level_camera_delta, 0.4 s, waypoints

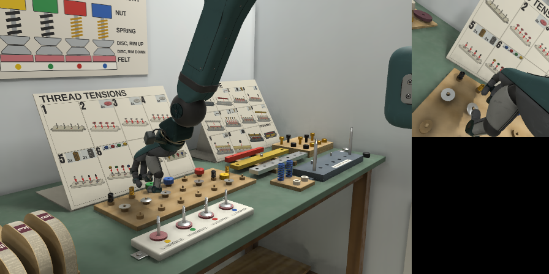R -145 300 822, -11 99 -10, -65 0 76, 21, tips 17 21 107, 17 72 107, 6 43 74. Camera 341, 0 20 98, 100 0 0

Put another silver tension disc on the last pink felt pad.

R503527501500500500499t500500500i500500500m500500500
